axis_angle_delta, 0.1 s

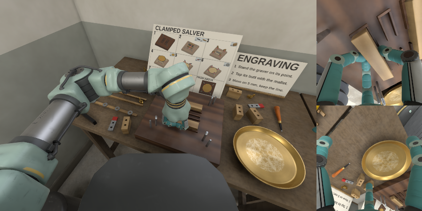R 222 -502 966, 0 0 -100, 0 100 0, 142, tips 0 -82 147, 71 41 147, -71 41 147. L 390 -76 860, 16 -13 -98, 92 -35 19, 19, tips 0 27 146, 6 -11 140, -6 -11 140. Base. Head 0 49. Camera 102 -3 1290, 66 0 -75, 0 -100 0

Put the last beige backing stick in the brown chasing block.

right position: 0.1 0.0 0.0; index: 0.0 0.0 0.0; middle: 0.0 0.0 0.0
left position: -0.3 0.1 -0.2; rotation: 0.82 0.46 0.35 0.4; gripper: 0.4; thumb: 0.0 -2.5 -1.1; index: -1.0 1.4 -1.0; middle: 1.1 1.4 -1.0
base: 0.0 0.0 0.0
